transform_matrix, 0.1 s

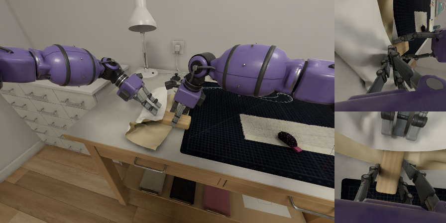R 636 102 41, 3 30 -95, 100 -7 1, 59. L 642 203 61, -2 -76 -64, -5 -64 76, 3. Camera 196 23 429, 75 21 -63, 26 -96 0
right matrix: 0.063 0.998 0.027 0.636 0.952 -0.069 0.300 0.102 0.301 0.006 -0.954 0.041; gripper: 0.059
left matrix: 0.999 -0.046 -0.015 0.642 -0.041 -0.643 -0.765 0.203 0.026 0.764 -0.644 0.061; gripper: 0.003

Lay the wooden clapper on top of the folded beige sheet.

right matrix: 0.063 0.998 0.027 0.636 0.951 -0.068 0.302 0.103 0.303 0.007 -0.953 0.038; gripper: 0.046
left matrix: 0.999 -0.046 -0.016 0.642 -0.042 -0.643 -0.765 0.200 0.025 0.765 -0.644 0.056; gripper: 0.006
